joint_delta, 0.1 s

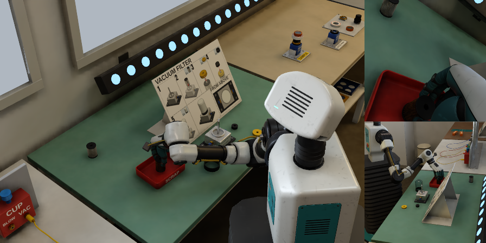R joints 0 40 125 5 -103 71, 389 -436 59, 0 0 -100, 50 -87 0, 30, tips 15 25 124, 21 70 126, 4 70 125, -13 64 122, -28 67 109. Torso joints 278. Base. Camera 315 732 1161, 0 -78 -62, -100 1 0

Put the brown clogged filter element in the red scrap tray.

R494485488483517494485t501514496i499489498m500497499r500500500l500500500
